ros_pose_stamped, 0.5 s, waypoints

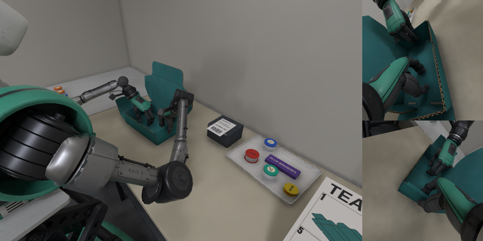R 518 -148 44, 1 -8 -100, 23 97 -7, 3, tips 17 40 123, 22 58 124, 8 58 123, -10 43 55, -22 42 51. L 551 26 17, 2 0 -100, -6 100 0, 37, tips 14 -24 124, 24 -76 125, 6 -76 125, -10 -40 64, -21 -39 58. Base. Camera -36 -558 576, 70 43 -57, 51 -86 -2
right_pose: {position: {x: 0.5175, y: -0.1477, z: 0.0437}, orientation: {x: 0.117, y: 0.992, z: -0.037, w: 0.008}}
right_gripper: {position: 0.0028}
right_thumb: {thumb_x: 0.0171, thumb_y: 0.0397, thumb_z: 0.1235}
right_index: {index_x: 0.0220, index_y: 0.0575, index_z: 0.1242}
right_middle: {middle_x: 0.0076, middle_y: 0.0575, middle_z: 0.1230}
right_ring: {ring_x: -0.0099, ring_y: 0.0434, ring_z: 0.0545}
right_little: {little_x: -0.0223, little_y: 0.0418, little_z: 0.0510}
left_pose: {position: {x: 0.5513, y: 0.0256, z: 0.0170}, orientation: {x: -0.030, y: 0.999, z: -0.002, w: 0.011}}
left_gripper: {position: 0.0366}
left_thumb: {thumb_x: 0.0135, thumb_y: -0.0241, thumb_z: 0.1235}
left_index: {index_x: 0.0237, index_y: -0.0758, index_z: 0.1247}
left_middle: {middle_x: 0.0059, middle_y: -0.0755, middle_z: 0.1252}
left_ring: {ring_x: -0.0097, ring_y: -0.0404, ring_z: 0.0644}
left_little: {little_x: -0.0209, little_y: -0.0394, little_z: 0.0579}
base: {forward: 0.0000, left: 0.0000, turn_left: 0.000}

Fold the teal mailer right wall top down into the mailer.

right_pose: {position: {x: 0.5179, y: -0.1518, z: 0.0197}, orientation: {x: 0.118, y: 0.992, z: -0.044, w: -0.006}}
right_gripper: {position: 0.0000}
right_thumb: {thumb_x: 0.0180, thumb_y: 0.0624, thumb_z: 0.1137}
right_index: {index_x: 0.0216, index_y: 0.0476, index_z: 0.1205}
right_middle: {middle_x: 0.0055, middle_y: 0.0495, middle_z: 0.1201}
right_ring: {ring_x: -0.0099, ring_y: 0.0429, ring_z: 0.0554}
right_little: {little_x: -0.0215, little_y: 0.0410, little_z: 0.0516}
left_pose: {position: {x: 0.5512, y: 0.0283, z: -0.0005}, orientation: {x: -0.030, y: 1.000, z: 0.001, w: 0.001}}
left_gripper: {position: 0.0405}
left_thumb: {thumb_x: 0.0156, thumb_y: -0.0191, thumb_z: 0.1248}
left_index: {index_x: 0.0235, index_y: -0.0744, index_z: 0.1253}
left_middle: {middle_x: 0.0062, middle_y: -0.0754, middle_z: 0.1256}
left_ring: {ring_x: -0.0097, ring_y: -0.0404, ring_z: 0.0646}
left_little: {little_x: -0.0214, little_y: -0.0395, little_z: 0.0572}
base: {forward: -0.0001, left: 0.0000, turn_left: 0.000}
